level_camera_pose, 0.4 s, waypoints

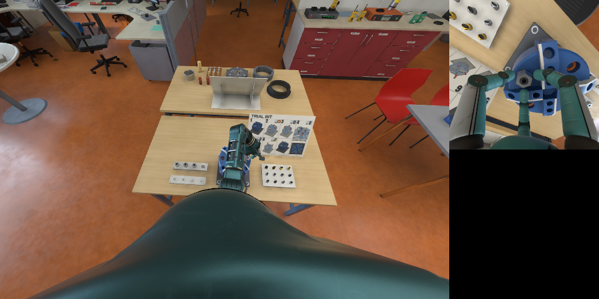R 132 756 419, 0 100 -1, -100 0 -4, 39, tips 0 -28 152, 24 14 153, -24 14 152. Camera 962, 0 85 53, 100 0 0
R533689355500600499400500496039t500500500i500500500m500500500

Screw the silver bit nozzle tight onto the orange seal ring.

R533689355500600500412500453039i500500499m499500500
